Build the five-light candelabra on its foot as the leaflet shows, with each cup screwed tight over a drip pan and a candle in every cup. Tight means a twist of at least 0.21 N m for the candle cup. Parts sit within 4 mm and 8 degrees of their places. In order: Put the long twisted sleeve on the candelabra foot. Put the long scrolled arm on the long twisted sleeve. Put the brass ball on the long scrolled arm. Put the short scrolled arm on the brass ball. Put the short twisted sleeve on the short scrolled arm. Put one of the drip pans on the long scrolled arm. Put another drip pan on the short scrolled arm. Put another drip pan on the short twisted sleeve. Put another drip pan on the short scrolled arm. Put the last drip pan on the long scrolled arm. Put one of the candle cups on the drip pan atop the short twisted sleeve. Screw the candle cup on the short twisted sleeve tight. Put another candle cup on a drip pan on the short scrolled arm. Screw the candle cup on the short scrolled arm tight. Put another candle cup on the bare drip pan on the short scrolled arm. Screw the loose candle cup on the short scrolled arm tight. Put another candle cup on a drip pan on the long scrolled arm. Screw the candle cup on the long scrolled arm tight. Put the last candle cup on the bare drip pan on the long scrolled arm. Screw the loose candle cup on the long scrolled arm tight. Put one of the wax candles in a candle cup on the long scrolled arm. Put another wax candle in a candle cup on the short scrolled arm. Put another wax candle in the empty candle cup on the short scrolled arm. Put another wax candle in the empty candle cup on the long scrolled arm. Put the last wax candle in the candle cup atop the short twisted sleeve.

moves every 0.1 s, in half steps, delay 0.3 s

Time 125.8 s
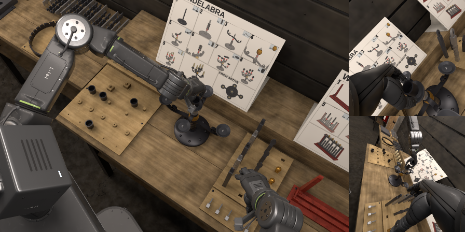C563 R547715306500600500482500598081t513490603i518589604m503589605r489590602l476588586e526664215 L518739391500600498443498418020t513483604i513438605m505464562r492466555l482467550e438668398

L496496499503518500500t501493499i501509498
L494498500500578500500t502481494i503520493m500500498r500500498l500500498e449502540
L494498500500618500500t503471489i505530487m500500497e416526570
L494496500501632499500t502471488i505530487r500500497l501500498
L494496500500636497500t501470488i505531486m500500497l501500498
